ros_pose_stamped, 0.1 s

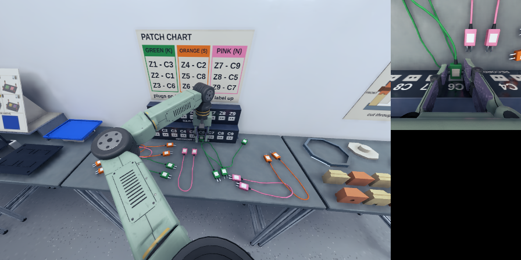R 732 147 903, 0 0 -100, -22 98 0, 36. Base. Camera 238 26 1360, 75 23 -62, 30 -95 0
pose: {position: {x: 0.7325, y: 0.1468, z: 0.9034}, orientation: {x: -0.108, y: 0.994, z: 0.002, w: 0.001}}
gripper: {position: 0.0360}
base: {forward: 0.0000, left: 0.0000, turn_left: 0.000}

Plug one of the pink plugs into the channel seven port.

pose: {position: {x: 0.7261, y: 0.1469, z: 0.9154}, orientation: {x: -0.108, y: 0.994, z: 0.002, w: 0.000}}
